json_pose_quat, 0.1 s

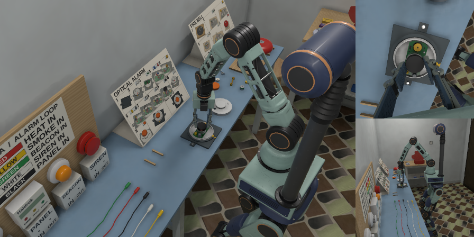R 432 -79 870, 0 0 -100, -79 -61 0, 43. Base. Camera -182 864 2046, 44 -54 -71, -78 -62 -1
{"arm": {"position": [0.432, -0.079, 0.870], "rotation": [0.001, 0.898, -0.439, 0.002], "gripper": 0.043}, "base": [0.000, 0.000, 0.000]}

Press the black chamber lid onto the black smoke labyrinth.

{"arm": {"position": [0.432, -0.078, 0.870], "gripper": 0.034}}
